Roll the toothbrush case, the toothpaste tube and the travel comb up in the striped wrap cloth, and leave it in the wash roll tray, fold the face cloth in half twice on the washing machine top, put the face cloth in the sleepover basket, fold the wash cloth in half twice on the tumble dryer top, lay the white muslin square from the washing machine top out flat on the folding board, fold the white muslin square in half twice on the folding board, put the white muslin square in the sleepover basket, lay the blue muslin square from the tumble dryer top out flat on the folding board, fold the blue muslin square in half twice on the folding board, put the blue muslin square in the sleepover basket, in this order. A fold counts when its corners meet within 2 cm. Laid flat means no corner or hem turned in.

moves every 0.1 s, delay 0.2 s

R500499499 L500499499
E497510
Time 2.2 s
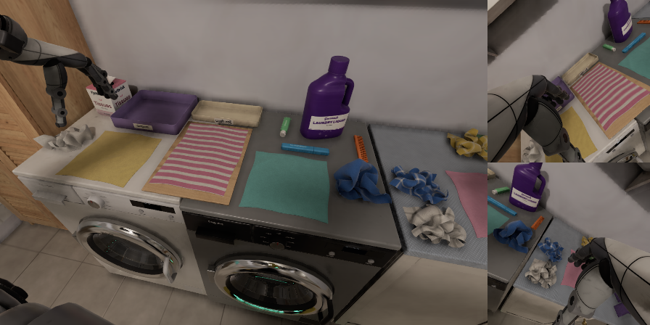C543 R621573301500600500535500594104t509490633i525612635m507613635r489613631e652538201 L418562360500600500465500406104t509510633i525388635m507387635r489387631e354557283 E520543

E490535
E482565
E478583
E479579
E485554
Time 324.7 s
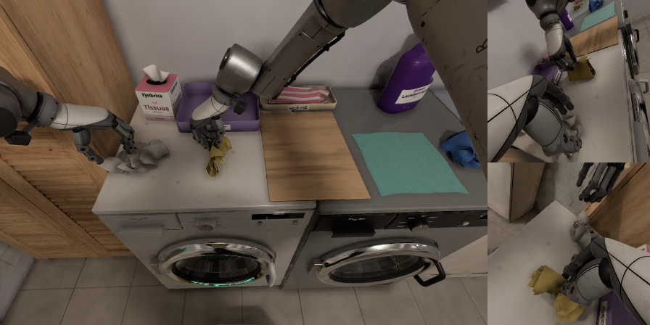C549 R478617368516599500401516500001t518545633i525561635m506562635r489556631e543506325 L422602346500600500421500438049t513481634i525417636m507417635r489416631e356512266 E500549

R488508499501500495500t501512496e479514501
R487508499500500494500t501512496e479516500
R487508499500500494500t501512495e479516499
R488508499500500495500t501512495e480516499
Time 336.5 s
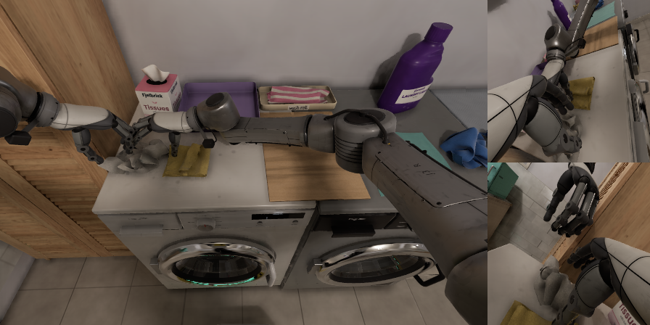C549 R436620369449586500414449500098t509494634i525608636m507608636r488609631e557576329 L422602346500600500421500438049t513481634i525417636m507417635r489416631e356512266 E500549

R505485499500500491500t500502499i500497499m500496500r500497500
R504485500500500491500t500501499
R504486500500500492500t500502499i500499499
R503490499500500495500t500503500i500498500m500498500
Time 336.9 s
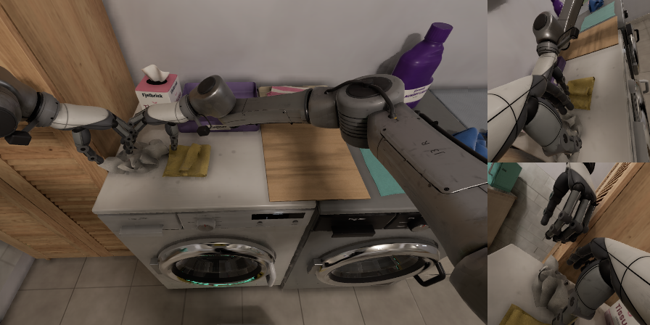C549 R437614369460592500408460501092t510497634i525604636m507605635r488605631e556562333 L422602346500600500421500438049t513481634i525417636m507417635r489416631e356512266 E500549

Rt500501500i500499500m500500501
Rm500500501
Ri500501500m500501500
R503499500
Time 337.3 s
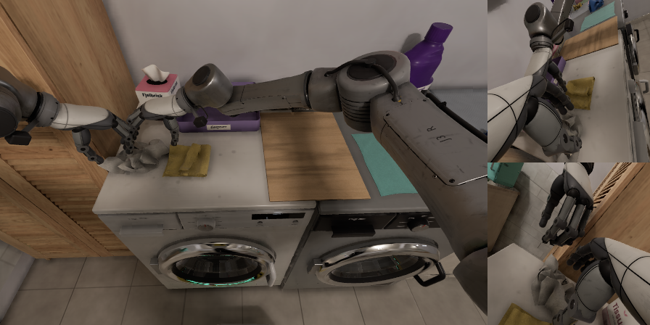C549 R438611369465594500406465501089t510499634i525603635m507604636r488605631e554553334 L422602346500600500421500438049t513481634i525417636m507417635r489416631e356512266 E500549

R512498504
R522497509
R528499512
R528502512
R526508511500500501500
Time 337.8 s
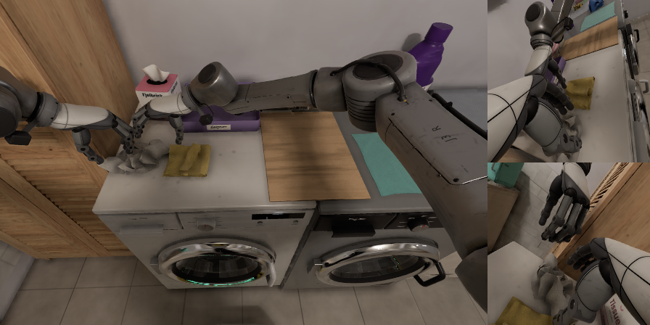C549 R443611371465594500406465501089t510499634i525604635m507604635r488605631e558553334 L422602346500600500421500438049t513481634i525417636m507417635r489416631e357512266 E500549

R525513510501500503500
R525516509500500503500
R523515508500500503500
R515509505
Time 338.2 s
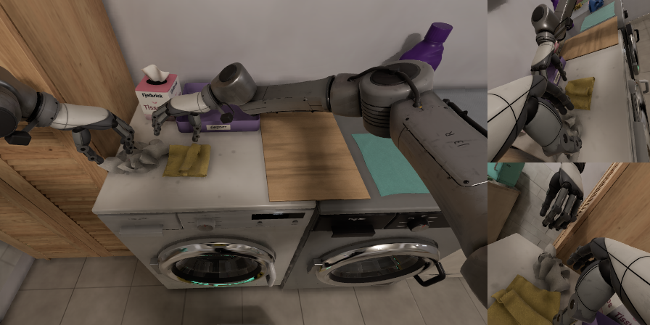C549 R453614376463593501407463500089t510499634i525604635m507604635r488605631e566558333 L422602346500600500421500438049t513481634i525417636m507417635r489416631e356512266 E500549

hold
hold
hold
hold
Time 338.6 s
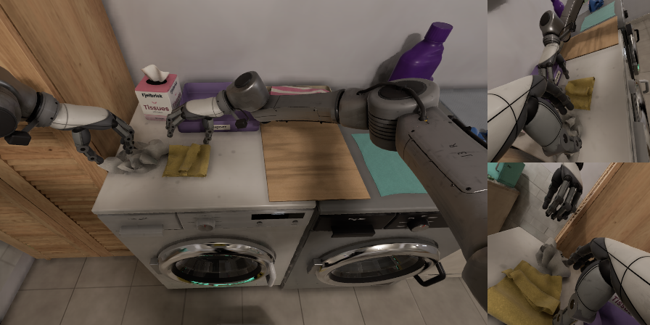C549 R459619379461592501408461500089t510499634i525604635m507604635r488605631e570563332 L422602346500600500421500438049t513481634i525417636m507417635r489416631e356512266 E500549

Rt500498500i500501500m500501500r500501500
R501501497500500501500t500497500i500502500m500502500r500502500
R500503496500500503500
R500504496500500503500
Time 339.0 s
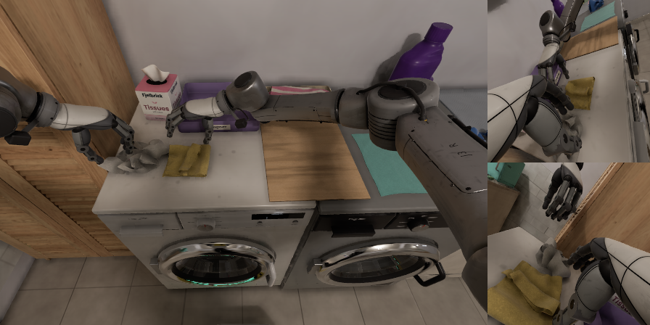C549 R459619379461592501408461500091t510497634i525605635m507605635r488605631e570563332 L422602346500600500421500438049t513481634i525417636m507417635r489416631e356512266 E500549

R500504496500499503500
R500504495500500503500t500498500i500503500m500503500r500503500
R500504495500500503500
R500504496500500503500
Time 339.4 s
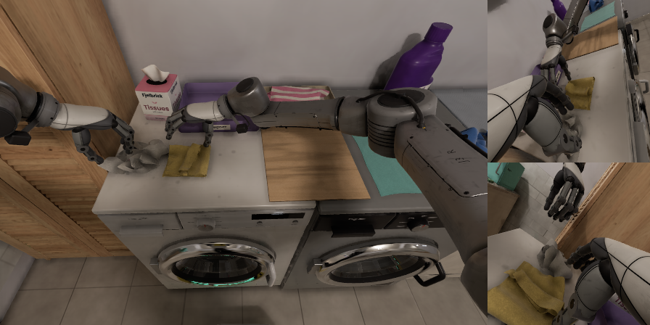C549 R459621377457590500410457500094t510496634i525606635m507606635r488606631e571567331 L422602346500600500421500438049t513481634i525417636m507417635r489416631e356512266 E500549

R500504496500500503500
R500504496500500503500
R499503496
R497501498500500501500
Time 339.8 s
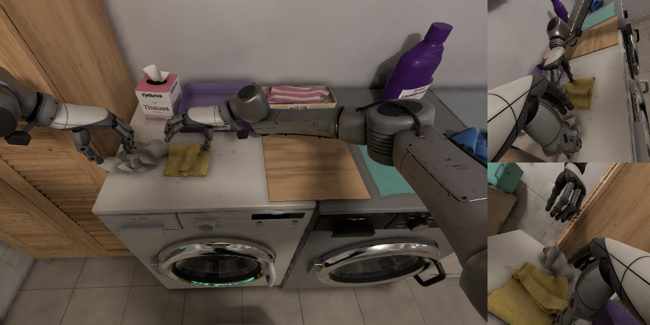C549 R458623376454589500411454500099t509494634i525609635m507609635r488609631e572571330 L422602346500600500421500438049t513481634i525417636m507417635r489416631e356512266 E500549

R495501499
R495500498
R495500498
R495500498
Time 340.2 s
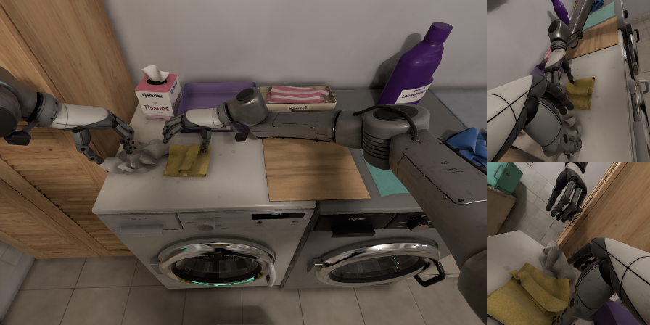C549 R456624376452588500412452500099t509494634i525609635m507609635r488609631e571574329 L422602346500600500421500438049t513481634i525417636m507417635r489416631e356512266 E500549

R495500498
R496499499
R496498499
R495498498
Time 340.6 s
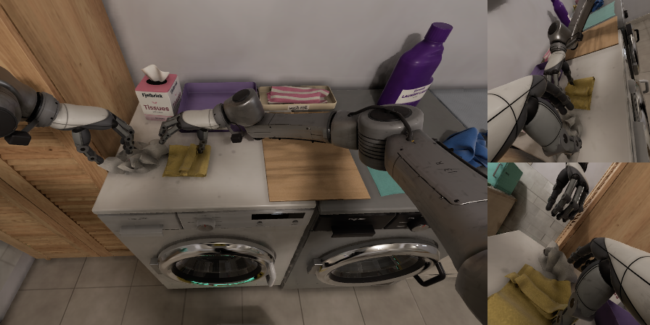C549 R454624375452588500412452500099t509494634i525609635m507609635r488609631e568574329 L422602346500600500421500438049t513481634i525417636m507417635r489416631e356512266 E500549

R495499498
R495499498
R495498498
R495498498
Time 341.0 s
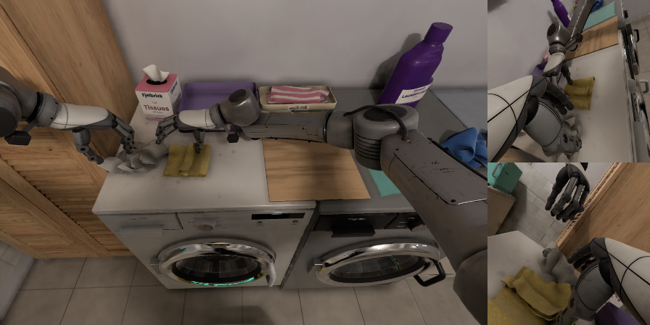C549 R451624375452588500412452500099t509494634i525609635m507609635r488609631e566574330 L422602346500600500421500438049t513481634i525417636m507417635r489416631e356512266 E500549

hold
hold
hold
hold
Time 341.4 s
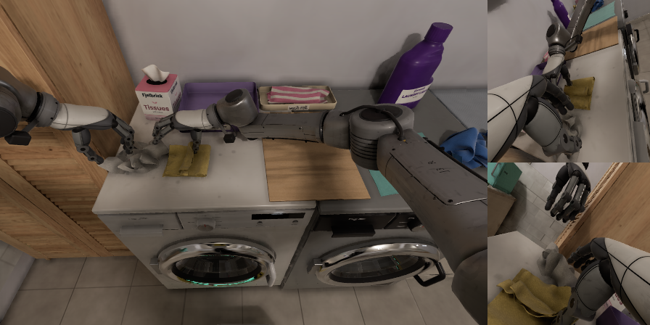C549 R449624375452588500412452500099t509494634i525609635m507609635r488609631e565574330 L422602346500600500421500438049t513481634i525417636m507417635r489416631e356512266 E500549

R500499499
R498499498
R496498496
R496498495
R496498496
R496498496500500501500
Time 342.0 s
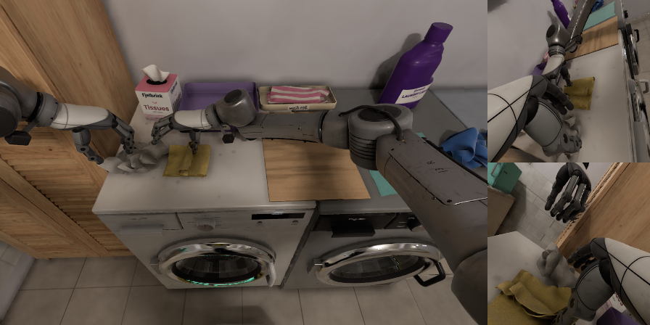C549 R448624375452588500412452500099t509494634i525609635m507609635r488609631e564574330 L422602346500600500421500438049t513481634i525417636m507417635r489416631e356512266 E500549

R496498496
R496498495
R496498496
R496498496
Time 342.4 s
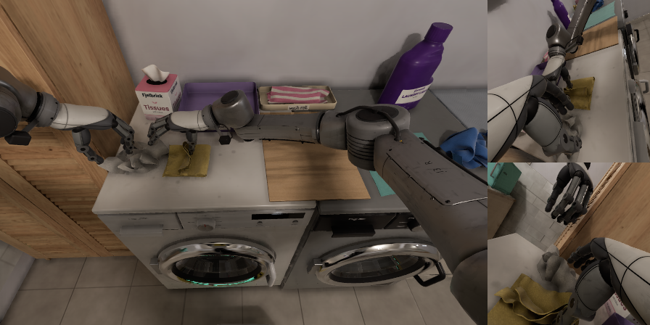C549 R446624373452588500412452500099t509494634i525609635m507609635r488609631e563574330 L422602346500600500421500438049t513481634i525417636m507417635r489416631e356512266 E500549

R496498496
R496498496
R496498497
R495498497
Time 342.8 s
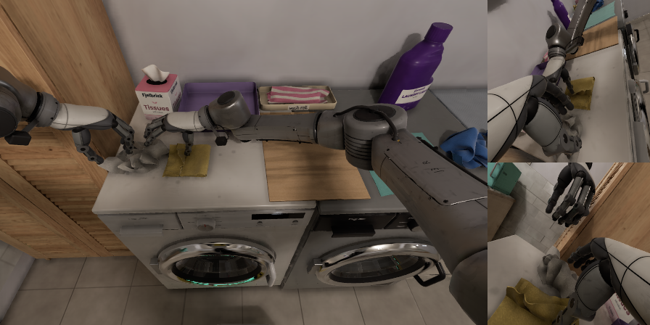C549 R444623372452588500412452500099t509494634i525609635m507609635r488609631e562574330 L422602346500600500421500438049t513481634i525417636m507417635r489416631e356512266 E500549

R495499496
R496499496
R496498497
R496498497
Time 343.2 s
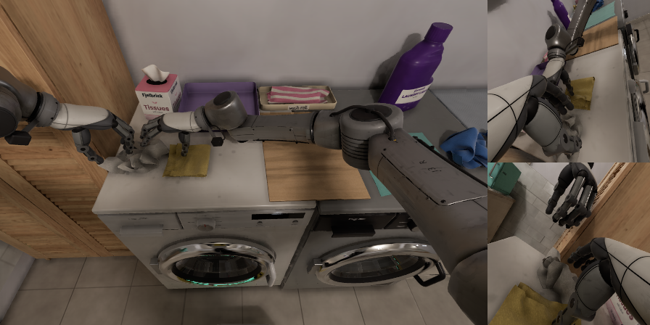C549 R442623371452588500412452500099t509494634i525609635m507609635r488609631e560574330 L422602346500600500421500438049t513481634i525417636m507417635r489416631e356512266 E500549

R496499497
R496499496
R495498496
hold
